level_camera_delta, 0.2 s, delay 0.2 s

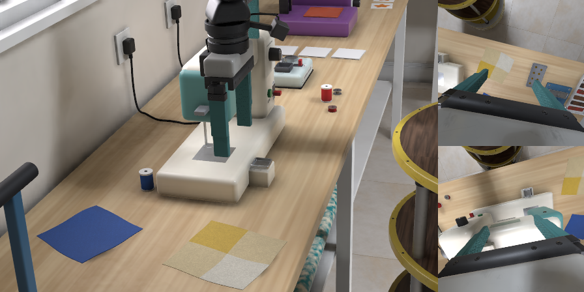R 33 486 1586, 0 100 0, -32 0 -95, 110. L -5 487 1087, 0 100 0, -32 0 -95, 110. Camera 1586, -2 42 91, 100 6 0

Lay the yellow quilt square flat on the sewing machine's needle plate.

R505500491500498501493 L498505502500500502495
